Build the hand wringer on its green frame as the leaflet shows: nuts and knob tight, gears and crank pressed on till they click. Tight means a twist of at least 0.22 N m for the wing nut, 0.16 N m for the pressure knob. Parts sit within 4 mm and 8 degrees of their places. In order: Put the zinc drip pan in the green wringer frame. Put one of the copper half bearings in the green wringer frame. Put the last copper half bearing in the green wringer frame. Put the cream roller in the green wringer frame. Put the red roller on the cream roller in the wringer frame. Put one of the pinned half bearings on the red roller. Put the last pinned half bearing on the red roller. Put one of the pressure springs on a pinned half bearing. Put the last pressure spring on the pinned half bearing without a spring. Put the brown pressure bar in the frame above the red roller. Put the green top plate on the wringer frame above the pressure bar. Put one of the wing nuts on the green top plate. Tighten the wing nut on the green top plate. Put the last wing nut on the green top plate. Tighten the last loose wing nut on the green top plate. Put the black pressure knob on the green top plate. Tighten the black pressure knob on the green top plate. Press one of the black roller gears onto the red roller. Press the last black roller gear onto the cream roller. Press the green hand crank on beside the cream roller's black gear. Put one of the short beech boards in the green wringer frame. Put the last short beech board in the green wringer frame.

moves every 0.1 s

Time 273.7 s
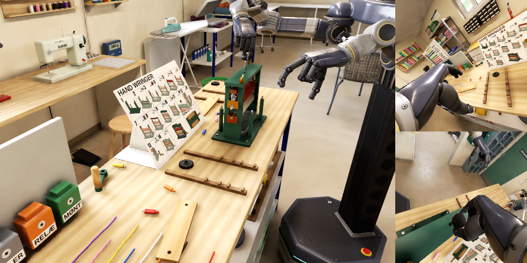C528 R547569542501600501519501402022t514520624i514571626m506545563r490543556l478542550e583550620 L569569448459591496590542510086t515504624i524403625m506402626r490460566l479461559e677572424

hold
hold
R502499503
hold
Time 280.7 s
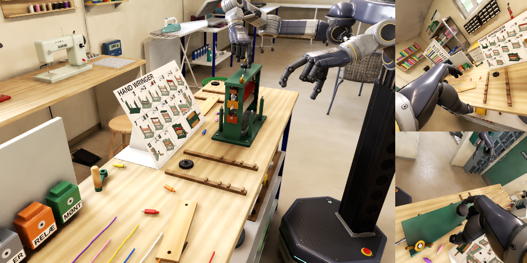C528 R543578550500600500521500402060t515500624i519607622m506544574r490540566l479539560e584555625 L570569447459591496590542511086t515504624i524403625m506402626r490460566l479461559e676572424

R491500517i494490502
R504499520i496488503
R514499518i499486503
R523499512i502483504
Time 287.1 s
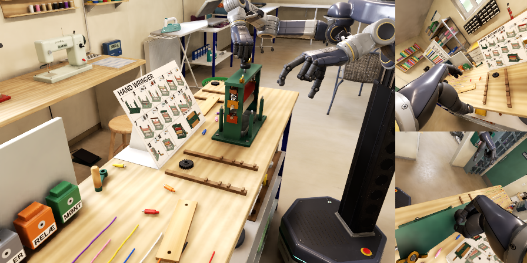C528 R546577546500600500523500403000t515529625i520539616m506544575r490540566l479539560e583555622 L569568449458591495590542510086t515504624i524403625m506402626r490460566l479461559e676572424

Ri492557510
Ri492558509
Ri492557508
hold
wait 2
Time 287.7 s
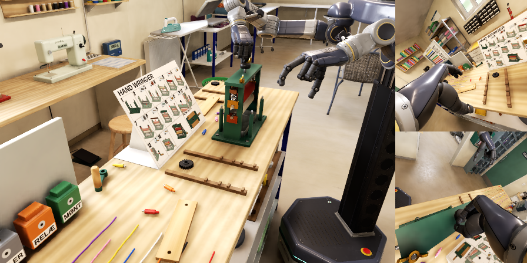C528 R546577546500600500523500403000t515529625i519540617m506544575r490540566l478539560e583555622 L569568449458591495590542510086t515504624i524403625m506402626r490460566l479461559e676572424

L501501496
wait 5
R503502487t500498500i492560507
R503501487t500490500i494568504
Rt500482500i494576501e499498497
R503501487499500500500t500483500i495576501
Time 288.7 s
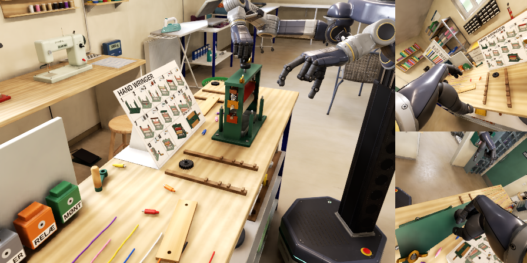C528 R546577546500600501523501403010t515516625i519540617m506544575r490540566l478539560e583554622 L569568449458591495590542510086t515504624i524403625m506402626r490460566l479461559e677572424

R504502487499504500500i496576501
R504504486499508500500
R504504487499506500500
hold
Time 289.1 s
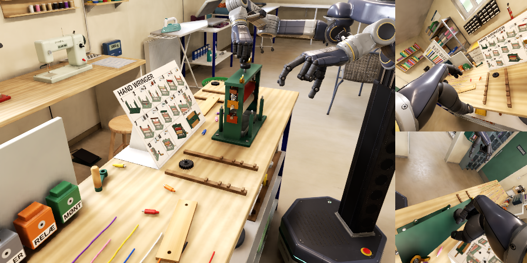C528 R546577546499600500514500401017t515509625i520539617m506544575r490540566l478539560e584554624 L569568449458591495590542510086t515504624i524403625m506402626r490460566l479461559e677572424

hold
hold
Rt500517499i494537510
Rt500513499i495526509
Rt501519498i497517507m500500498r500500498l501501498
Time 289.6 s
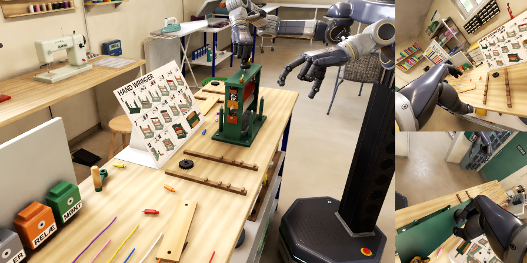C528 R546577545500600500514500401004t515522624i520538615m506544574r490540566l478539560e584555624 L569568449458591495590542510086t515504624i524403625m506402626r490460566l479461559e677572424

R504503488t500507500i495528510m499500500r500500499l501500500
Rt500506500i494535512
Ri493542514m500500501r500500501l500500501
Rt500503500i492549513
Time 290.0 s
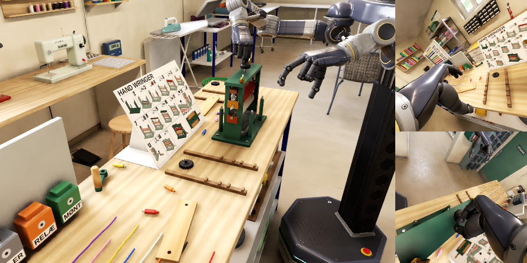C528 R546577545500600500514500401000t515527624i520537615m506544574r490540566l479539560e584555625 L569568449458591495590542510086t515504624i524403625m506402626r490460566l479461559e677572424

Ri492554512
Ri491558510
Ri491558510
hold
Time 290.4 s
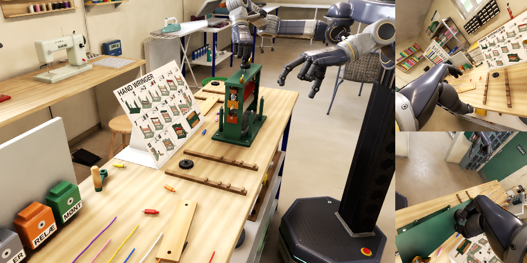C528 R546577546500600500514500401000t515529624i519539617m506544574r490540566l479539560e584555625 L569568449458591495590542510086t515504624i524403625m506402626r490460566l479461559e676572424

hold
hold
Ri492557508
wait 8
R503502487t500498500i492560507
R503501487t500490500i494566505
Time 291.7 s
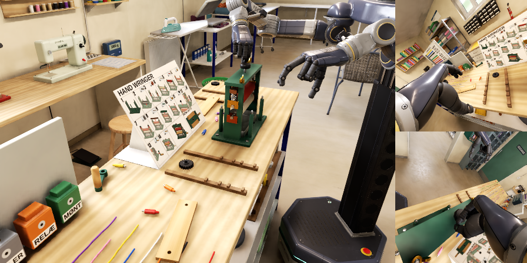C528 R546577546500600500514500401000t515528624i519539617m506544574r490540566l479539560e584554625 L569568449458591495590542510086t515504624i524403625m506402626r490460566l479461559e676572424

Rt500482500i494573502
R503501487499500500500t500484500i495574503
R503502488499501500500i496574503
R503504488499502500500
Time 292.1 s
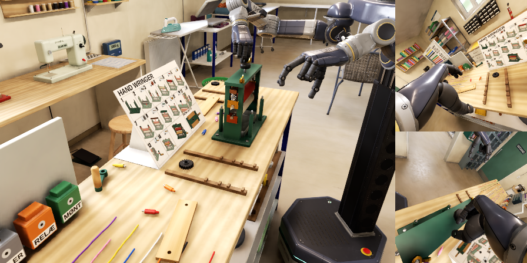C528 R546577546500600500513500401015t515511625i519539617m506544574r490540566l479539560e584555625 L569568449458591495590542510086t515504624i524403625m506402626r490460566l479461559e677572424

hold
R503504487500500500500t500499500
hold
hold
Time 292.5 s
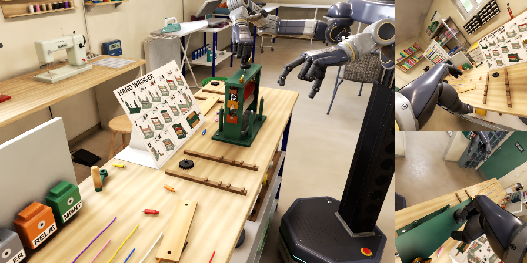C528 R546577546499600500511500401017t515509625i520539616m506544574r490540566l479539560e584555625 L569568449458591495590542510086t515504624i524403625m506402626r490460566l479461559e677572424

Rt500513500i494549510
Rt500520500i495531510
R503504488t500516498i496521508m500500499r500500499l500500499
Rt500510500i495528511m500499500r499500500
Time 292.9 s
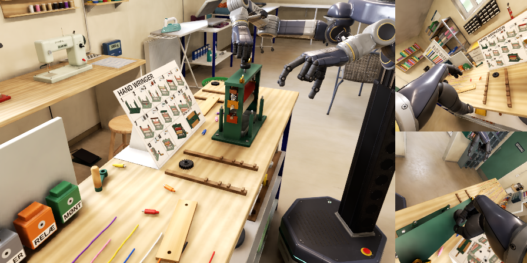C528 R546577545500600500511500401000t515527624i520536614m506544574r490540566l479539559e584555625 L569569449458591495590542510086t515504624i524403625m506402626r490460566l479461559e677572424

Ri494535512r499500500
Ri493543513r500500501
Ri492549513r501500500
Ri491554512m500501500
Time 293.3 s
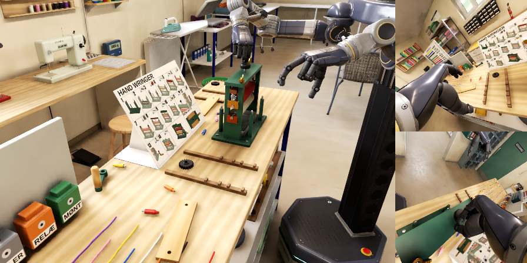C528 R546577546500600500511500401000t515529625i520539615m506543574r490540566l479539559e584555625 L569568449458591495590542510086t515504624i524403625m506402626r490460566l479461559e676572424

Ri491558510l500500501
hold
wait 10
R503502487t500497500i492560508
R503501487t500489499i493567505
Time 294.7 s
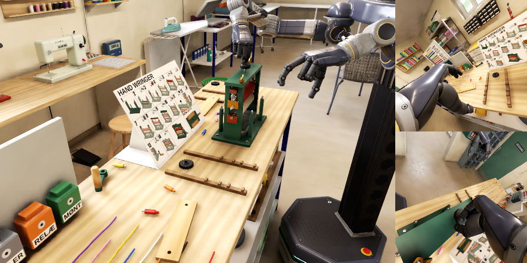C528 R546577546500600501511501401000t515529625i519540616m506544574r490540566l478539560e584555625 L569568449458591495590542510086t515504624i524403625m506402626r490460566l479461559e676572424

R503500487t500481500i494571504
R503501487i495571504
R503503487t500490500i496571504
R503505486
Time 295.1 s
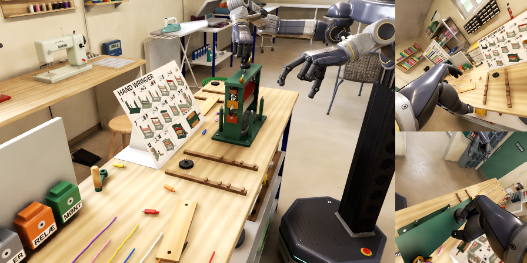C528 R546576546500600500511501401016t515511625i519541617m506544574r490540566l478539560e584555625 L569568449458591495590542510086t515504624i524403625m506402626r490460566l479461559e676572424

hold
hold
hold
hold
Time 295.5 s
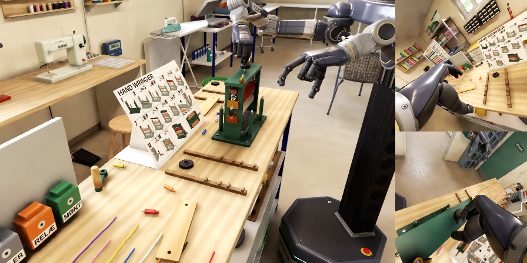C528 R546577546499600500511500401017t515509625i520539617m506544574r490540566l478539560e584555625 L569568449458591495590542510086t515504624i524403625m506402626r490460566l479461559e676572424

Rt500516500i494537510
Rt500511500i495527509
Rt501518498i497517507m500500498r500500499l501500498
Rt501510500i495531511m500499500r499500500l501500500
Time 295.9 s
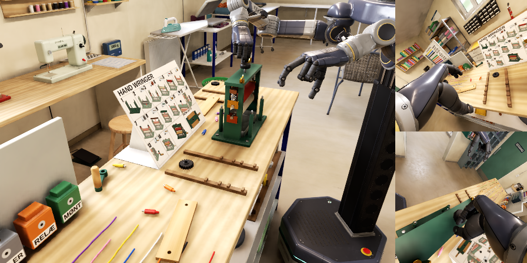C528 R546577545500600500511500401000t515525624i520535613m506544573r490540565l479539559e584555625 L569569448458591495590542511086t515504624i524403625m506402626r490460566l479461559e677572424

Rt500507500i493539513
Ri492546513m500500501r500500501
Ri492552513
Ri491557511
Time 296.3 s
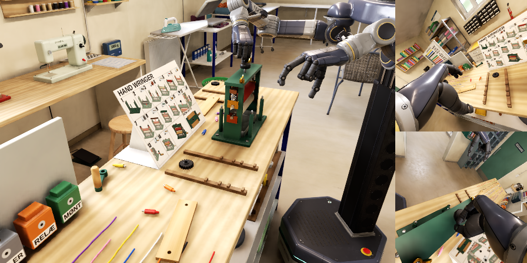C528 R546577546500600500511500401000t515528625i520539616m506544574r490540566l479539560e584555625 L569568449458591495590542510086t515504624i524403625m506402626r490460566l479461559e676572424

Ri491558510
hold
hold
hold
Ri492557508
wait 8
R502503487t500497500i492562507
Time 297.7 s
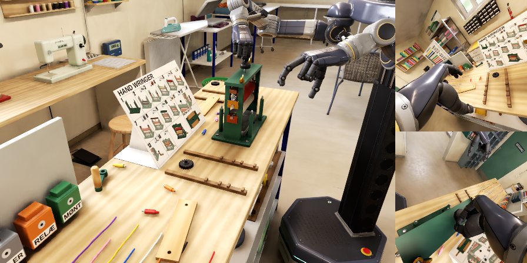C528 R546577546500600500511500401000t515529625i519539617m506544574r490540566l479539560e584555625 L569568449458591495590542510086t515504624i524403625m506402626r490460566l479461559e676572424

R502501487t500488500i494566506
Rt500481500i494573503
Ri495573503
R503503487499500500500i496573503
